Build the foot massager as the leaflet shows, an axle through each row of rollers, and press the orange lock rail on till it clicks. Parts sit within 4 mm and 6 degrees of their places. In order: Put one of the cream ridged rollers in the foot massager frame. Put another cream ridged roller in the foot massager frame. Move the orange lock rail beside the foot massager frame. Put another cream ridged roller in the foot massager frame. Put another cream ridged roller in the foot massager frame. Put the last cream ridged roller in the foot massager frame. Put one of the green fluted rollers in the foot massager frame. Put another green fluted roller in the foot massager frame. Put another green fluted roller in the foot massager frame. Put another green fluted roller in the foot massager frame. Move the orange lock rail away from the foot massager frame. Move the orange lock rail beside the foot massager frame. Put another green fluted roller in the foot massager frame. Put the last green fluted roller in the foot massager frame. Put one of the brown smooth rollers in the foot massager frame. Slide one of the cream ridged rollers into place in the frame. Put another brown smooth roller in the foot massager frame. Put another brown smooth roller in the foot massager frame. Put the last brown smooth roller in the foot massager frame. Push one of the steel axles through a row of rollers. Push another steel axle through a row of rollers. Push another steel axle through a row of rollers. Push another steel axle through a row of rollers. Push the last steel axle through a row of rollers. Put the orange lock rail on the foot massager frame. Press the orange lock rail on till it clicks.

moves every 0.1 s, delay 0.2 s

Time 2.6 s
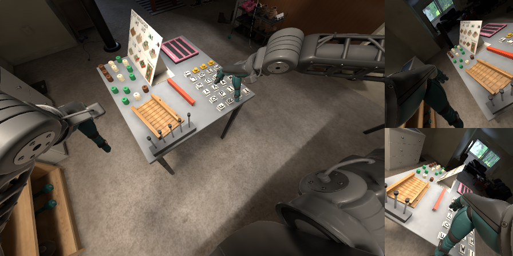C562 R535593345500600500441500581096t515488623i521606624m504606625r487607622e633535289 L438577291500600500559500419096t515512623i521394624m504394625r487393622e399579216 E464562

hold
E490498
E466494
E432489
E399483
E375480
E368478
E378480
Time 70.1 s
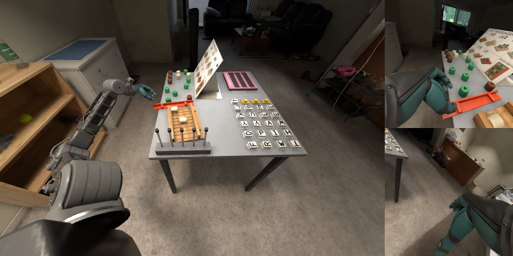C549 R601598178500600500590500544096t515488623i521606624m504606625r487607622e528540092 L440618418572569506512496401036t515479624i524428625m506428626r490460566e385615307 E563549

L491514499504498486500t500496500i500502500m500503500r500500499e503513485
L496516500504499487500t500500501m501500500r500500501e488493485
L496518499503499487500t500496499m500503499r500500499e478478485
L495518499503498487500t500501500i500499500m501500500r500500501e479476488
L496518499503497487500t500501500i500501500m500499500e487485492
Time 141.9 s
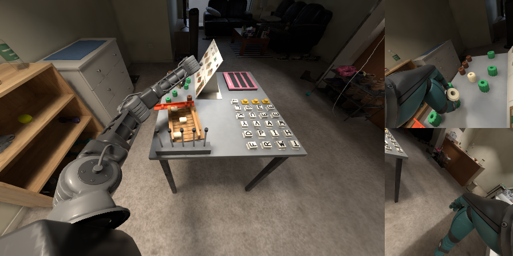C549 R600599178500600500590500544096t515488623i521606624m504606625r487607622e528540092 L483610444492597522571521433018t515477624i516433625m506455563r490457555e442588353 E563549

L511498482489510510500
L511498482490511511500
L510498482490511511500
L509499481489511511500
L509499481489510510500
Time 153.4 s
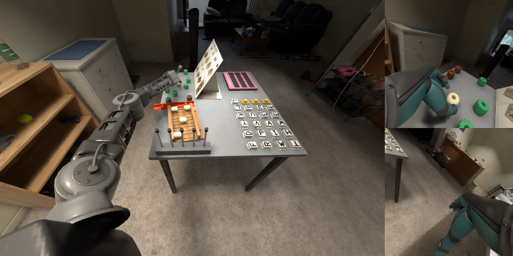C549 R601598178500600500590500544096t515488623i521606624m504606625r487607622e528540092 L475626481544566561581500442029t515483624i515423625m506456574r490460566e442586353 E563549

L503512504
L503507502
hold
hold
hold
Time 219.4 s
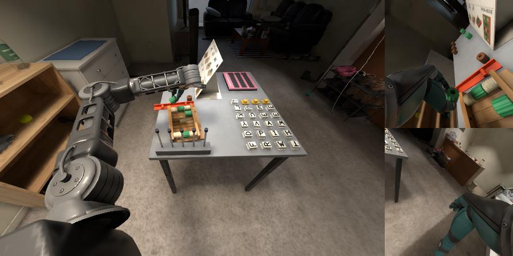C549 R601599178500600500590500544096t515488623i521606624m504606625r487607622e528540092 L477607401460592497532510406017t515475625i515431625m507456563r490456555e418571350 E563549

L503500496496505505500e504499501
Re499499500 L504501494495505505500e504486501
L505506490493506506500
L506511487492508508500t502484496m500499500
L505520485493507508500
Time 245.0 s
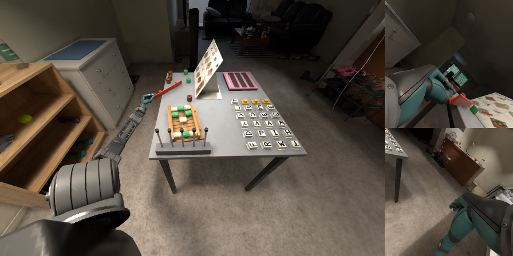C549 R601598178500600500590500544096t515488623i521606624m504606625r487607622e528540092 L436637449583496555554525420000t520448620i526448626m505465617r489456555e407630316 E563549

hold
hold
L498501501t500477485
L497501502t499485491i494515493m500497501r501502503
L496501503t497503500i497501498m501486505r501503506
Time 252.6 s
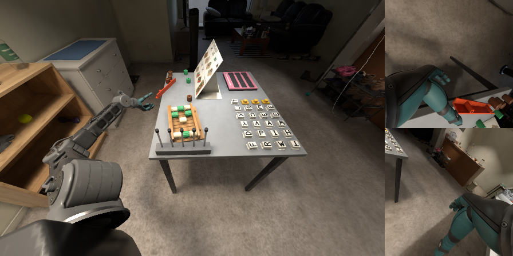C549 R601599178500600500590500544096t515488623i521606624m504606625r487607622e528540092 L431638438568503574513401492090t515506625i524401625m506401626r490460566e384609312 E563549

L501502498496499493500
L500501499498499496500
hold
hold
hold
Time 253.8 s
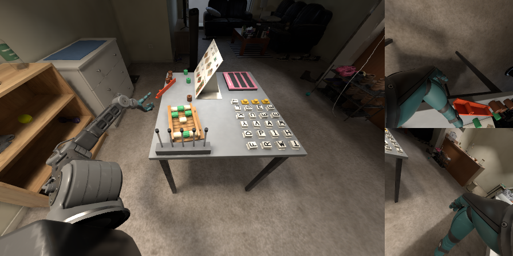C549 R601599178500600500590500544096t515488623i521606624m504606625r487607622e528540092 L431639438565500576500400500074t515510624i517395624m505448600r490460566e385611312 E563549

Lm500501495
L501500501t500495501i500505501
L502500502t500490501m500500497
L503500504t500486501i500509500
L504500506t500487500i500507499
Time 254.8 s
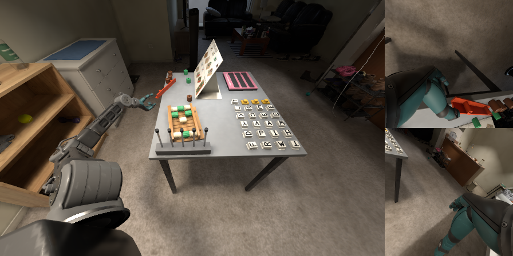C549 R601599178500600500590500544096t515488623i521606624m504606625r487607622e528540092 L434638440565500576500400499039t515489624i515414625m506456575r490460566e387611315 E563549

L503500503t500492500i500512500
Lt500492500i500512500
L500500500t500499499i500503499
Lt501485496i501515496m500500498r500500498
Lt500499500i500502500m500500499r500500501
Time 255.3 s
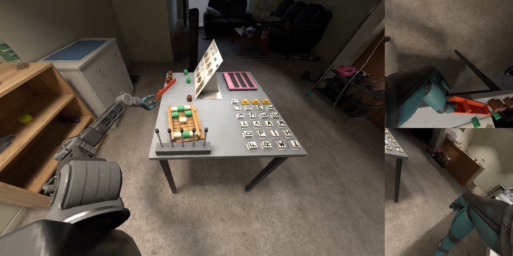C549 R601599178500600500590500544096t515488623i521606624m504606625r487607622e528540092 L435638442565500576500400499017t515476624i516431626m506456575r490460566e388611316 E563549

Lt501486496i502515496m500500498r500500499
Lt499503502i499496502m500500501r500500501
L501500501t501492498i501508498m500500499r500500499
L503500504t500502501i499497501m500500501r500500501
L505499507t500505501i499495501m500500501
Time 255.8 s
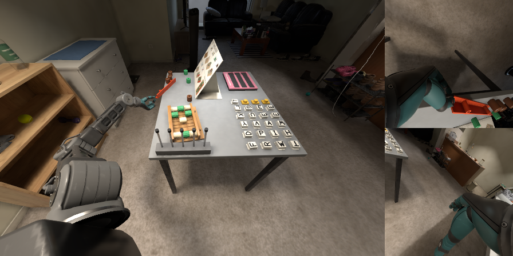C549 R601599178500600500590500544096t515488623i521606624m504606625r487607622e528540092 L435639442565500576500400500000t516465622i517443623m506456573r490460565e388611316 E563549

L506499508t499507502
L506500507
L505500506
L504500507
L505501507
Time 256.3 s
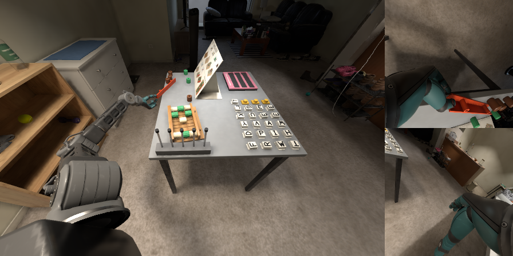C549 R601599178500600500590500544096t515488623i521606624m504606625r487607622e528540092 L438638445565500576500400499009t515471624i515436625m506456574r490460566e390610320 E563549

L505500506
hold
hold
hold
hold
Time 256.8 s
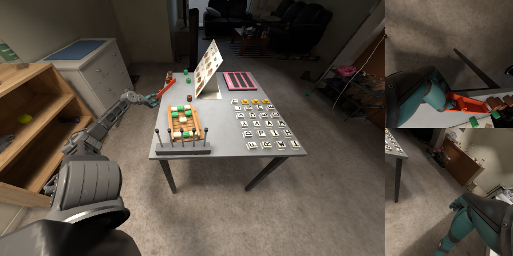C549 R601599178500600500590500544096t515488623i521606624m504606625r487607622e528540092 L439638448565500576500400499010t515471624i515436625m506456574r490460566e392609322 E563549

Lt500495500i500503500
hold
Lt500495500i500504500
Lt500496500i500504500
Lt500496500i500504500
Lt500496500i500504500
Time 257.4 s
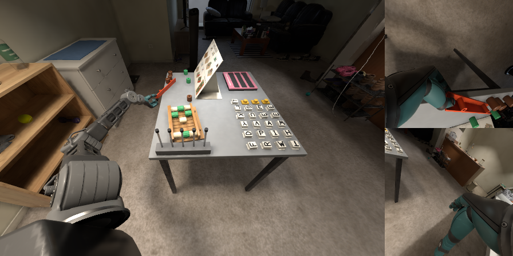C549 R601599178500600500590500544096t515488623i521606624m504606625r487607622e528540092 L439638448565500576500400500003t515466624i516440625m506456574r490460566e392609322 E563549

Lt500496500i500504500
Lt500496500i501504500
Lt500498500i501505500
Lt500493497i501507497r500500499
Lt503479491i504521490m500500497r500500497
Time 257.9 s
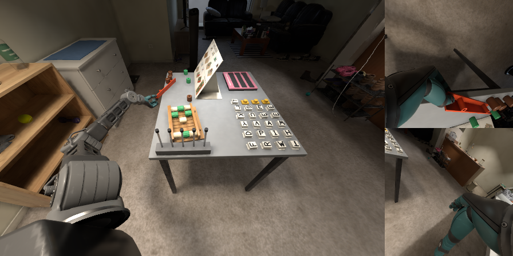C549 R601599178500600500590500544096t515488623i521606624m504606625r487607622e528540092 L439638448565500576500400500000t515462625i516444626m506456574r490460566e392609322 E563549

Lt505466482i507532481
Lt505464480i507533479m500500497r500500497
Li507533479m500500497r500500497
Lm500500497
Lm500500497r500500497
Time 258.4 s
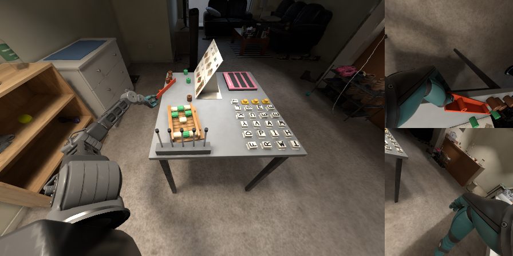C549 R601599178500600500590500544096t515488623i521606624m504606625r487607622e528540092 L439638448565500576500400500000t515460624i516447625m506456571r490459563e392609322 E563549

Lm500500497r500500497
L500499500
L501495499m500500497r500499497
L502490498
L503487498m500500497
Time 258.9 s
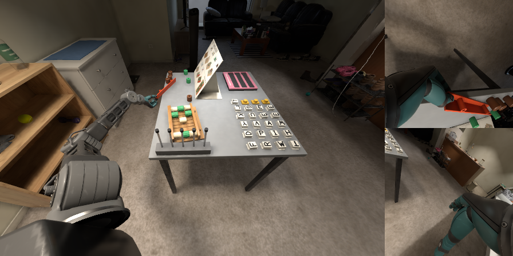C549 R601599178500600500590500544096t515488623i521606624m504606625r487607622e528540092 L439638448565500576500400500000t515460624i517447625m506456567r490459558e391609322 E563549

L503486499t506465480r500499499
L503484499
L503481499m500499499r499498499
L504479499
L504477499
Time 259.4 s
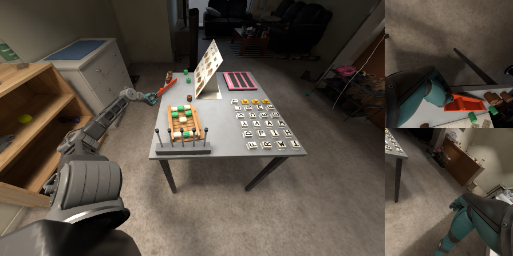C549 R601599178500600500590500544096t515488623i521606624m504606625r487607622e528540092 L440632447565500576501400500000t515460624i517447625m506456564r490458556e390607322 E563549

L505477498e499497501
L504478498
L504481498500500499500
L502485498
L501491499
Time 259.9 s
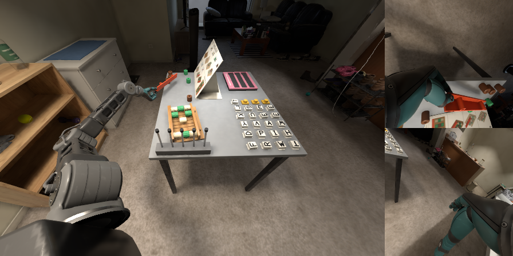C549 R601599178500600500590500544096t515488623i521606624m504606625r487607622e528540092 L443621446565500576501400500000t515460624i517447625m506455563r489456555e389604322 E563549

hold
hold
hold
L496496502498500499500
L492492503495499499500
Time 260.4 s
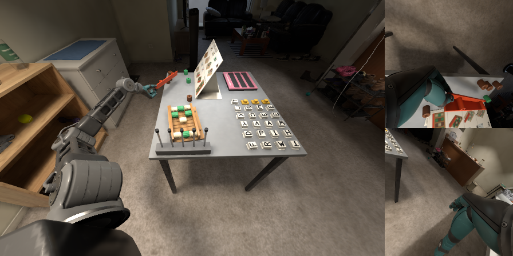C549 R601599178500600500590500544096t515488623i521606624m504606625r487607622e528540092 L443617445565500576500400500000t515460624i517447625m506455563r489456555e388603323 E563549

L489487504493498498500
L488485504491497498500
L486484503490497497500
L486483502490497497500t508464480i507532480
L485484503490497498500
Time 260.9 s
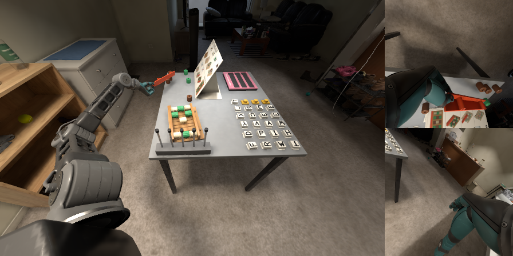C549 R601599178500600500590500544096t515488623i521606624m504606625r487607622e528540092 L439613447563506577498400510000t515460624i517447625m506455563r489456555e389599325 E563549

L486485504490497498500
L489487505492498498500
L491491504494498498500
L495495502
hold
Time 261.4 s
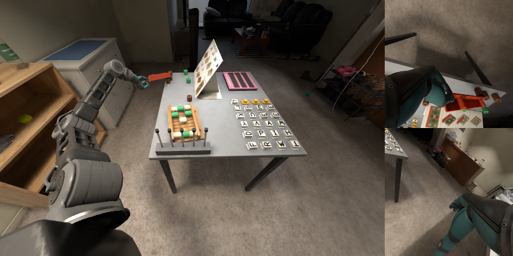C549 R601599178500600500590500544096t515488623i521606624m504606625r487607622e528540092 L432606448560517578493404527000t516460624i517447625m506455563r489456555e391592331 E563549

hold
hold
L500504499501499498500
L500507498502499497500
L501510497503499496500
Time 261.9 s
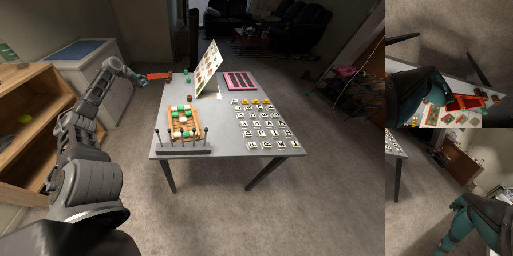C549 R601599178500600500590500544096t515488623i521606624m504606625r487607622e528540092 L431605449560519578492405529000t516460624i517447625m506455563r489456555e392591332 E563549

L502510497503499495500
L501510498503499495500
L501509498503499496500
L501506498501499498500
L501503499498500499500e502502501
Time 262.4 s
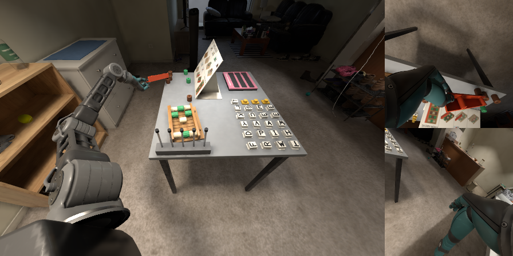C549 R601599178500600500590500544096t515488623i521606624m504606625r487607622e528540092 L431609448559512580485405526000t516460624i517447625m506455563r489456555e390596328 E563549

L500500500496501501500e504498505
L499499501496501501500
L499499501496501501500
L500499500496501501500
L500498500496501502500
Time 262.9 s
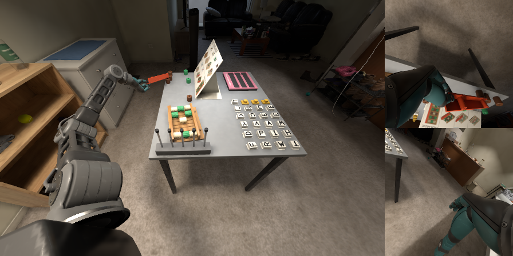C549 R601599178500600500590500544096t515488623i521606624m504606625r487607622e528540092 L431610447559514579484405528000t516460624i517447625m506455563r489456555e391596329 E563549

L500499500495500502500
L500499501496500501500
L500499501496501501500
L500499501496501501500
L500498500495501502500
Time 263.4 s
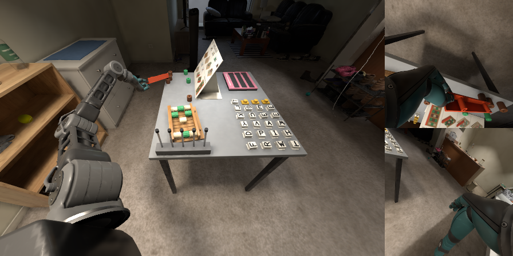C549 R601599178500600500590500544096t515488623i521606624m504606625r487607622e528540092 L431610447560521577487408536000t516460624i517447625m506455563r489456555e392593331 E563549

L500499500495500502500
L500499500496500501500
L500500498496501501500
L500499495497501501500
L501498491498501501500
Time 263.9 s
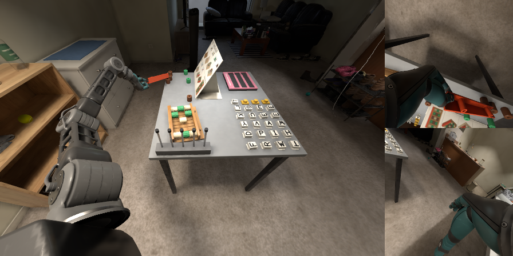C549 R601599178500600500590500544096t515488623i521606624m504606625r487607622e528540092 L431610448560528575489410543000t516460624i516447625m506455563r489456555e394589334 E563549

L501499488
L501499486499501499500
L501499486
L501499486499501500500
L501499488
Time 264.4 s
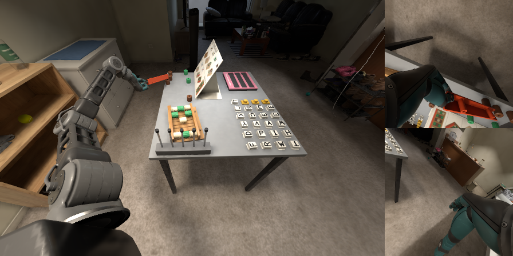C549 R601599178500600500590500544096t515488623i521606624m504606625r487607622e528540092 L432610443561531573491412546000t515460624i516447625m506455563r489456555e392590332 E563549

L501499492
L500500497499500499500
hold
hold
L500500494500501500500
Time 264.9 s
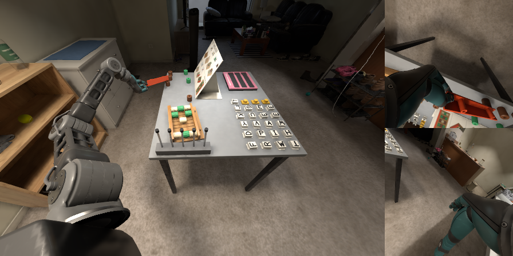C549 R601599178500600500590500544096t515488623i521606624m504606625r487607622e528540092 L432609438561532572491412547000t515460624i516447625m506455563r489456555e389592329 E563549

L498501488500502500500
L497501483499502499500
L497500482499503498500e494511489
L498499482
L498500481500503499500
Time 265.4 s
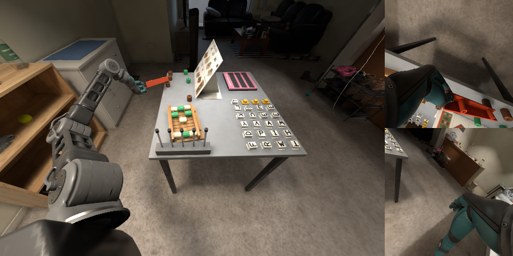C549 R601599178500600500590500544096t515488623i521606624m504606625r487607622e528540092 L431610434563532571491412547000t515460624i516447625m506455563r489456555e387594326 E563549

L497500481499503499500
L497501481499503498500
L497501481500503498500
L496502481500503499500
L496502481500504499500
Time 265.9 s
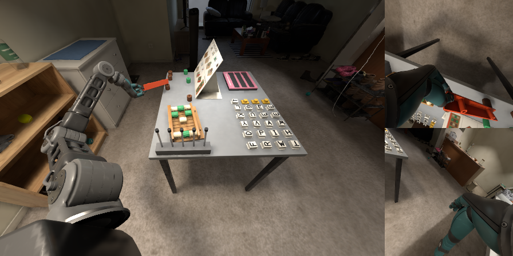C549 R601598178500600500590500544096t515488623i521606624m504606625r487607622e528540092 L430609424567531568490413549000t515460624i516447625m506455563r489456555e384598320 E563549

L496502482500504499500
L497501482500504498500
L497502483500503498500
L498502487502501498500
L499502493505500497500e500514487
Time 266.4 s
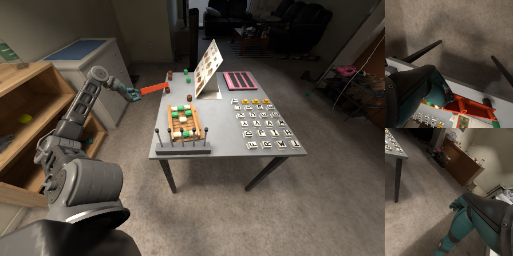C549 R601598178500600500590500544096t515488623i521606624m504606625r487607622e528540092 L428610415571529564491413549000t515460624i516447625m506455563r489456555e380602312 E563549

L500502497507499497500e502515488
L501502499507499496500
L501502500507498496500
L500501500508498496500
L500501500508498497500
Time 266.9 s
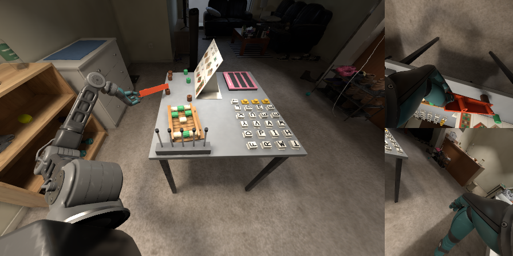C549 R601598178500600500590500544096t515488623i521606624m504606625r487607622e528540092 L428611411572520566487410541000t516460624i516447625m506455563r489456555e380608306 E563549

L500500499507498497500
L502493500506499500500
L504484503506501504500
L506479512504501507500
L508479521503501509500
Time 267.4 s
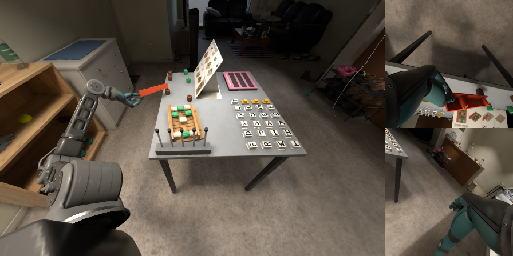C549 R601598178500600500590500544096t515488623i521606624m504606625r487607622e528540092 L428610411571508570481406530000t517460624i517447625m506455563r489456555e381613301 E563549

L511486531503499508500t504464479i507532481e505481530
L512493539503497506500e510484533
L512498544502495505500e512484534
L511499546502495504500e514482534
L509501546502495503500e516482531
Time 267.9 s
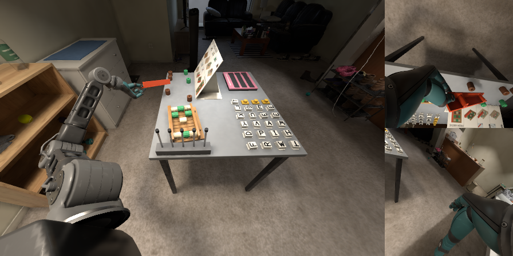C549 R601599178500600500590500544096t515488623i521606624m504606625r487607622e528540092 L433602423569513571494403524000t518460624i517447625m506455563r489456555e382605313 E563549

L508502543502494501500e517483528
L506506540502494500500e517486525
L503508538501495499500e517488523
L501509534501495498500
L500507528500495497500t503464479i507532480
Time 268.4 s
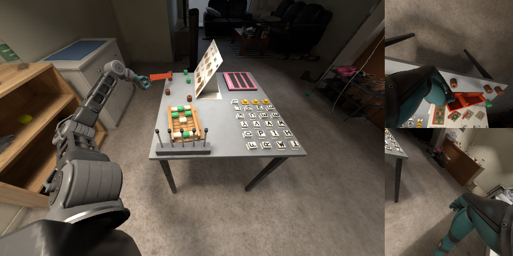C549 R601599178500600500590500544096t515488623i521606624m504606625r487607622e528540092 L437604445563514577496402521000t518460624i516447625m506455563r489456555e391596328 E563549

L500505521500496497500
L499504515
L499502509501499499500
hold
hold
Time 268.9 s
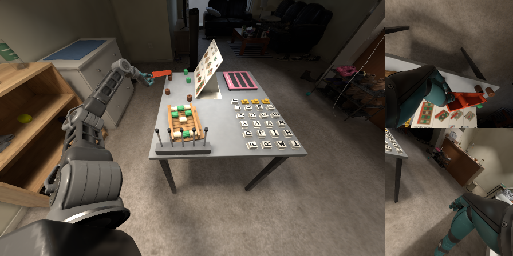C549 R601598178500600500590500544096t515488623i521606624m504606625r487607622e528540092 L438606458558512581491403520000t517460624i517447625m506455563r489456555e398590337 E563549

hold
L500504499502500501500
L499508499504501501500
L498510499505502501500
L498510499505502500500t502464479
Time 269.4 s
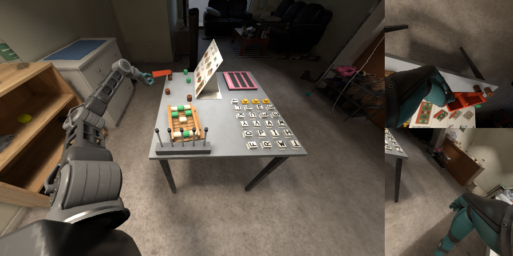C549 R601598178500600500590500544096t515488623i521606624m504606625r487607622e528540092 L438607459558510581491402518000t517460624i517447625m506455563r489456555e397591336 E563549

L498510500505502500500
L499510500505502501500
L499506500502502501500
L499502499498501501500
L499498500496501501500
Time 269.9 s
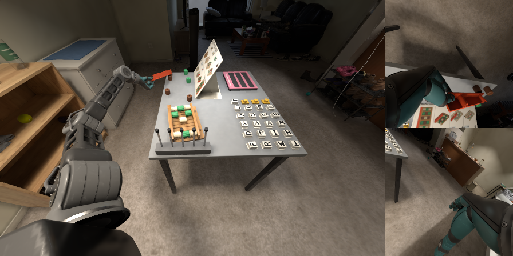C549 R601598178500600500590500544096t515488623i521606624m504606625r487607622e528540092 L437612459561504579493401511000t517460624i516447625m506455563r489456555e396594334 E563549

L500499500496500501500
L500499500496500501500
L500500500496501502500
L500499501496501501500
L500499501496500501500
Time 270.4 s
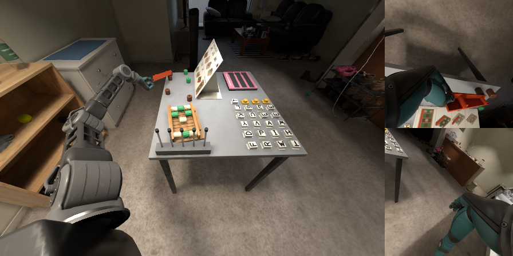C549 R601598178500600500590500544096t515488623i521606624m504606625r487607622e528540092 L437612459561510578495402517000t516460624i516447625m506455563r489456555e397592336 E563549

L500499500496500501500
L500499500495501502500
L500499500495501501500
L500498500496501501500
L499499500496500501500
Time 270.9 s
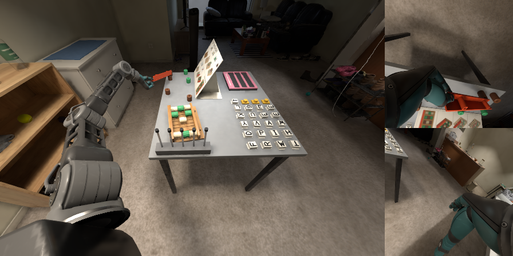C549 R601598178500600500590500544096t515488623i521606624m504606625r487607622e528540092 L437612459562518576498403525000t515460624i517447625m506455563r489456555e400587339 E563549

L500499500496500502500
L501499501496500502500
L500500501496501501500
L500499501496501501500
L500500500495501501500
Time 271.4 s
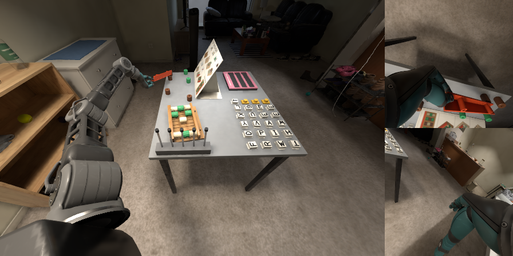C549 R601598178500600500590500544096t515488623i521606624m504606625r487607622e528540092 L437612459562525574500405532000t514459623i517446625m506455563r489456555e403584342 E563549

L500498496496501501500
L500497492497501500500
L500497487497500500500
L499497485497501500500
L498496485
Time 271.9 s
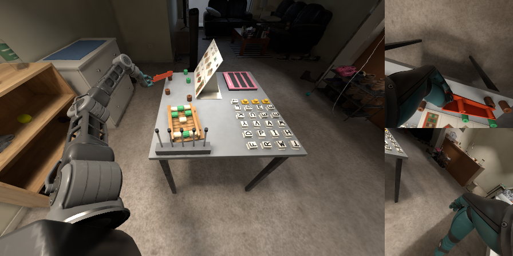C549 R600598178500600500590500544096t515488623i521606624m504606625r487607622e527540092 L437611457563531571502408538000t513459623i517446625m506455563r489456555e403583342 E563549

L499496486498501499500
L500496486498501499500
L500497487
L500498492t508465481i507533480
hold
